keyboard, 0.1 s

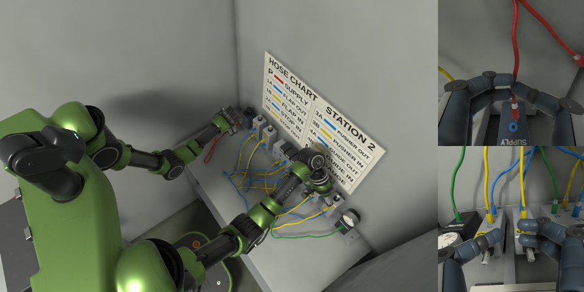R 291 1101 420, 7 100 5, -55 0 84, 18, tips 0 -18 130, 12 16 131, -12 17 131. L -59 1214 842, 11 99 5, -46 0 89, 0, tips 0 9 129, 12 -5 131, -12 -5 131. Base. Camera 1277, -8 85 52, 100 10 0

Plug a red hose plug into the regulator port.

R> x1 L> d1 w1 e1
